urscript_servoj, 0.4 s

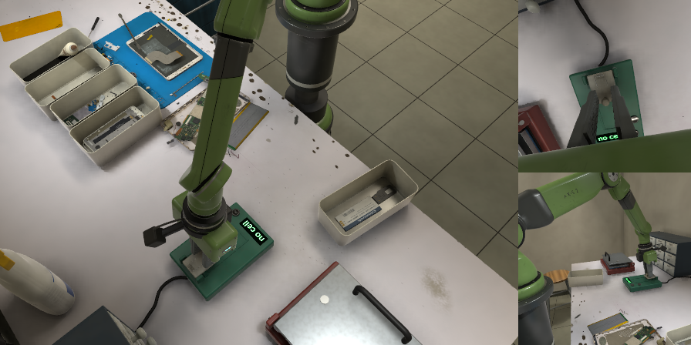R joints -27 62 77 -18 38 23, 490 224 797, 17 0 -98, 0 -100 0, 21. Camera 590 506 1533, -33 -40 -85, -75 66 -2
servoj([-0.4638, 1.0743, 1.3449, -0.3170, 0.6643, 0.4087])
rq_move(202)

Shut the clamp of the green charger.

servoj([-0.4659, 0.9407, 1.3728, -0.3041, 0.8400, 0.3053])
rq_move(109)
